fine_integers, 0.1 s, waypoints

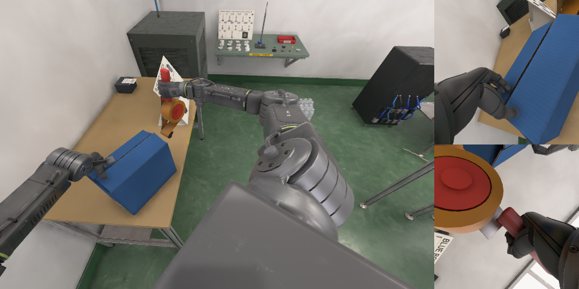R 663 -480 383, 92 -37 -11, 36 93 -6, 0, tips 1 41 93, 17 32 74, 5 28 66, -7 23 67, -17 28 73. L 609 -106 259, 0 0 -100, -91 41 0, 39, tips 11 -11 104, 18 -61 105, 4 -66 105, -10 -62 103, -24 -64 93. Base. Head -55 50. Camera 98 -67 791, 37 -53 -77, -82 -57 0
66267,-48011,38258,2648,16681,-3298,0,108,4133,9287,1679,3164,7444,495,2847,6616,-698,2265,6685,-1655,2836,7334,60891,-10558,25912,17082,-26330,21,3924,1139,-1124,10444,1772,-6062,10495,352,-6554,10509,-1017,-6160,10259,-2386,-6402,9285,0,0,0,-9636,8711

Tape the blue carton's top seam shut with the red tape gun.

66297,-47994,38298,2648,16738,-3296,0,709,6521,7865,1531,2541,6760,445,2495,6325,-620,2122,6337,-1304,2432,6677,60846,-10423,24527,17103,-26326,25,5108,1228,-899,10451,1776,-7126,10523,354,-7282,10511,-1011,-7381,10221,-2346,-7553,9178,27,0,-3,-9534,8708
